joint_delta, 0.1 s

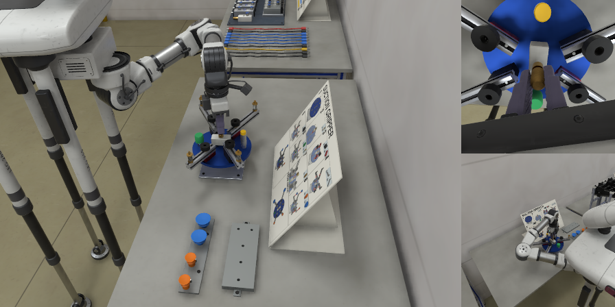R joints -45 102 70 126 68 99 84, 575 -123 153, 0 0 -100, 19 -98 0, 17. Torso joints 593. Base. Camera 661 -1060 820, -5 77 -63, 100 2 -5

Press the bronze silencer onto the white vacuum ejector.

R501498503503504497498483 B500500500
